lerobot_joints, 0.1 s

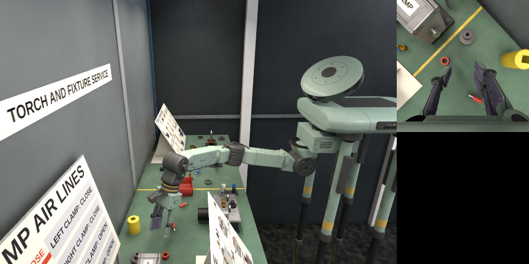R joints -6 103 -82 46 -89 85 8, 859 392 77, 23 23 -94, 71 -70 0, 49. Torso joints 616. Base. Camera 718 1147 730, 0 -94 -35, -100 0 -1
{"j1.pos": -6.4, "j2.pos": 102.7, "j3.pos": -82.5, "j4.pos": 46.3, "j5.pos": -88.7, "j6.pos": 85.2, "j7.pos": 8.3, "grip.pos": 41, "t1.pos": 616.0, "forward.pos": 0.0, "left.pos": 0.0, "turn_left.pos": 0.0}

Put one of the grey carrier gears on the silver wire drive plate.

{"j1.pos": -6.9, "j2.pos": 102.5, "j3.pos": -82.6, "j4.pos": 45.5, "j5.pos": -88.7, "j6.pos": 85.2, "j7.pos": 7.9, "grip.pos": 41, "t1.pos": 616.0, "forward.pos": 20.3, "left.pos": 15.3, "turn_left.pos": 0.0}
